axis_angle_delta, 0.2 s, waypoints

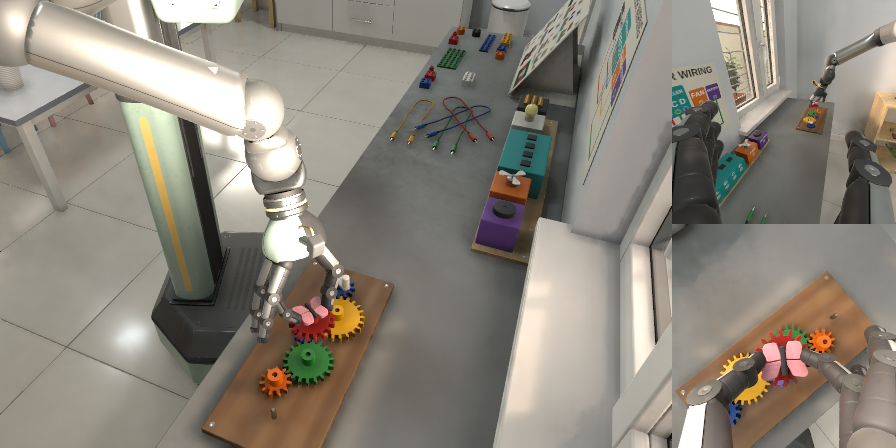R 295 -627 129, 22 -41 -89, -83 -56 5, 33, tips 0 -27 145, 23 86 142, 0 24 146, -23 80 145. L 482 120 412, 3 -100 -7, -99 -2 -12, 126, tips 0 76 145, 23 -74 147, 0 -74 147, -23 -74 147. Camera 349 -1119 714, -3 76 -65, 100 4 0

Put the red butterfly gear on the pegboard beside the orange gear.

right position: -2.1 -4.7 -0.4; rotation: 0.02 0.02 -1.00 2.5; gripper: 1.8; thumb: 0.0 0.6 -0.2; index: 0.0 -0.3 0.2; middle: 0.0 -0.8 -0.2; ring: 0.0 0.0 0.0
left position: 0.0 0.0 0.0; rotation: -0.76 -0.64 0.09 0.1
